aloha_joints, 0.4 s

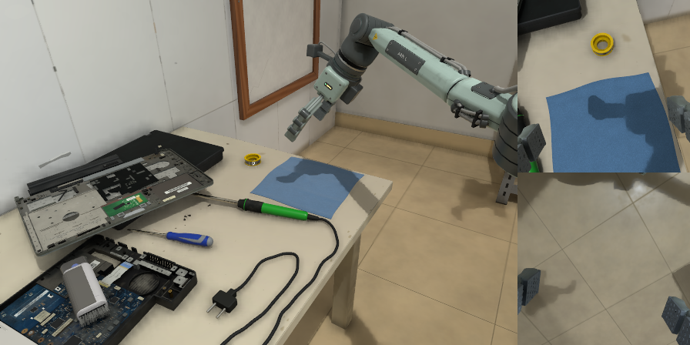R joints 100 5 -85 75 -82 97 -108, 548 90 189, 0 0 -100, 0 100 0, 116. L joints 49 79 -38 78 59 -75 -138, 574 699 135, 38 38 -84, 71 -70 0, 116. Torso joints 19. Camera -154 906 465, 85 -12 -50, -17 -98 -5
[0.856, 1.380, -0.665, 1.367, 1.035, -1.304, -2.414, 1.00, 1.737, 0.081, -1.491, 1.316, -1.433, 1.702, -1.892, 1.00, 0.019]

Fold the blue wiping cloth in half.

[0.970, 1.157, -0.692, 1.095, 0.916, -1.312, -2.514, 0.62, 1.737, 0.081, -1.491, 1.315, -1.433, 1.702, -1.892, 1.00, 0.019]
